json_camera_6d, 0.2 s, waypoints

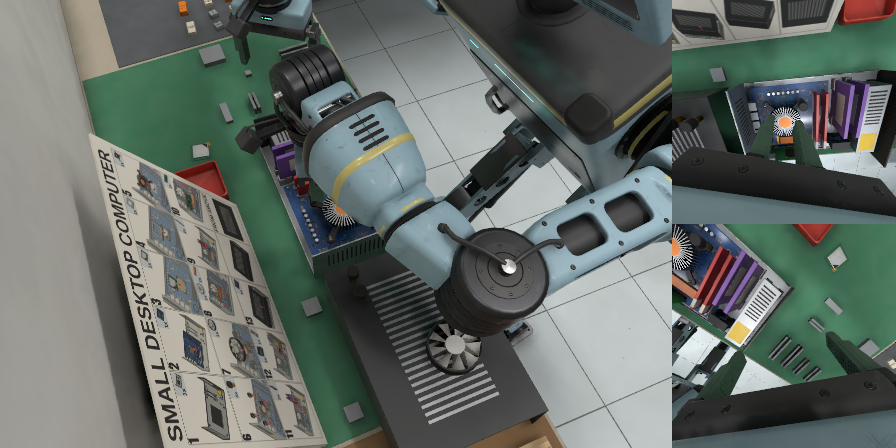R -93 -266 959, 2 52 86, -96 -21 15, 110. L -28 -60 865, 3 51 86, -6 -86 51, 26. Base. Camera 1641, -2 -51 -86
{"right": {"position": [-0.093, -0.266, 0.959], "rotation": [-0.263, 0.829, -0.493, -0.964, -0.214, 0.155], "gripper": 0.110}, "left": {"position": [-0.028, -0.060, 0.865], "rotation": [-0.998, 0.062, -0.006, -0.056, -0.856, 0.513], "gripper": 0.026}, "base": [0.000, 0.000, 0.000]}

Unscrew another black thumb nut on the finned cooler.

{"right": {"position": [-0.092, -0.266, 0.960], "rotation": [-0.255, 0.831, -0.494, -0.967, -0.206, 0.151], "gripper": 0.110}, "left": {"position": [-0.037, -0.067, 0.893], "rotation": [-0.932, -0.302, 0.202, 0.363, -0.807, 0.466], "gripper": 0.026}, "base": [0.000, 0.000, 0.000]}
